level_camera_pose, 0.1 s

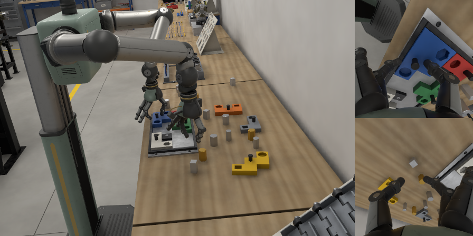R -3 618 1151, 0 100 0, -69 0 73, 40, tips 0 -30 145, 23 102 129, 0 28 146, -23 99 133. L -173 725 1605, 1 100 2, 86 -2 52, 47, tips 0 31 145, 23 -97 134, 0 -34 146, -23 -99 133. Base. Camera 772, -4 42 90, 100 9 0
R499655538500600500431500573040t500500500i500500500m500500500r500500500 L457681651501600502586498552047t500500500i500500500m500500500r500500500 B500500500

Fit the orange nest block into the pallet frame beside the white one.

Ri500499500r500504496 L457681651501600502586498552042t500498500i500495496m500505501r500497498
